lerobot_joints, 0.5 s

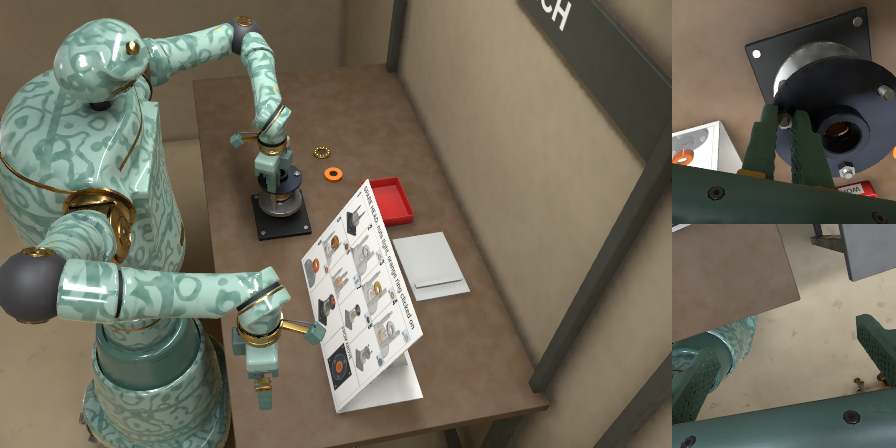R joints 12 129 -16 115 147 -82 34, 330 -465 319, 0 0 -100, 0 -100 0, 110. L joints 90 40 -96 123 114 -102 -88, 366 136 159, 0 0 -100, 40 92 0, 12. Torso joints 392. Base. Camera 347 -1014 1290, 10 66 -74, 99 -10 5
{"right_j1.pos": 11.8, "right_j2.pos": 129.1, "right_j3.pos": -16.5, "right_j4.pos": 115.0, "right_j5.pos": 147.3, "right_j6.pos": -81.8, "right_j7.pos": 33.5, "right_grip.pos": 100, "left_j1.pos": 90.0, "left_j2.pos": 39.6, "left_j3.pos": -95.8, "left_j4.pos": 122.9, "left_j5.pos": 114.1, "left_j6.pos": -101.8, "left_j7.pos": -88.2, "left_grip.pos": 11, "t1.pos": 391.8, "forward.pos": 0.0, "left.pos": 0.0, "turn_left.pos": 0.0}

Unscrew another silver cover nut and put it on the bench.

{"right_j1.pos": 11.9, "right_j2.pos": 129.0, "right_j3.pos": -16.5, "right_j4.pos": 114.9, "right_j5.pos": 147.4, "right_j6.pos": -81.8, "right_j7.pos": 33.5, "right_grip.pos": 100, "left_j1.pos": 97.0, "left_j2.pos": 38.2, "left_j3.pos": -103.7, "left_j4.pos": 122.9, "left_j5.pos": 113.6, "left_j6.pos": -94.6, "left_j7.pos": -27.9, "left_grip.pos": 8, "t1.pos": 391.7, "forward.pos": 0.0, "left.pos": -0.1, "turn_left.pos": 0.0}
